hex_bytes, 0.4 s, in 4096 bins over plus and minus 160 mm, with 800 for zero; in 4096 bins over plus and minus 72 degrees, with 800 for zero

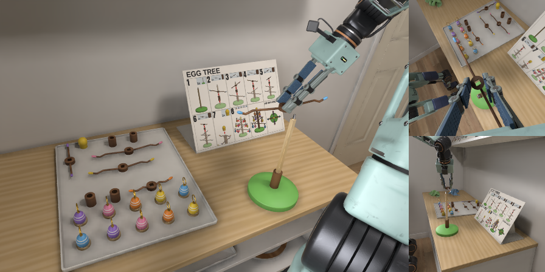R 241 334 666, -53 84 -8, -15 0 99, 30. Base. Camera 1424, 4 57 82, 100 -7 0

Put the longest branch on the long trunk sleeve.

6F67B3728800800800DCB800800800
